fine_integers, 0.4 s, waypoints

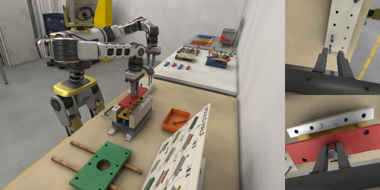R 447 -86 1020, 0 0 -100, 7 -100 0, 19. L 351 283 1045, 0 0 -100, -100 -3 0, 22. Base. Camera 832 -778 1436, -39 79 -47, 88 47 6
44677,-8594,102038,-31371,-1052,10,1933,35133,28333,104546,-22512,21865,31,2244,0,0,0

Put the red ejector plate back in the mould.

44635,-8654,101202,-31461,-1056,-126,754,35111,28339,104552,-22512,21870,57,2244,-11,5,1
